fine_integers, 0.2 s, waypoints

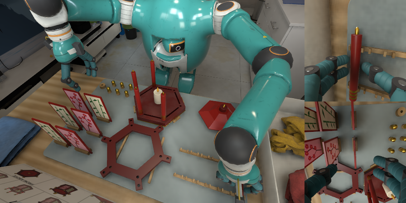R 552 -177 1020, 0 0 -100, -100 0 0, 60, tips 0 -39 145, 12 38 147, -12 38 147. L 658 357 827, -5 34 -94, 0 -94 -34, 21, tips 0 19 145, 12 -18 147, -12 -18 146. Base. Camera 848 190 1340, -62 -27 -74, -33 94 -7
55216,-17698,102007,22237,-22131,-2,5991,0,-3895,14523,1152,3832,14690,-1152,3780,14661,65758,35680,82716,-27943,-153,693,2051,0,1936,14533,1151,-1812,14661,-1151,-1837,14648,0,0,0

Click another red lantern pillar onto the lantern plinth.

55228,-17683,101998,22237,-22130,-1,6045,0,-3918,14524,1151,3822,14697,-1152,3770,14669,65695,35870,82216,-27946,-156,680,2093,0,1923,14569,1151,-1902,14663,-1152,-1903,14651,-1,-7,0
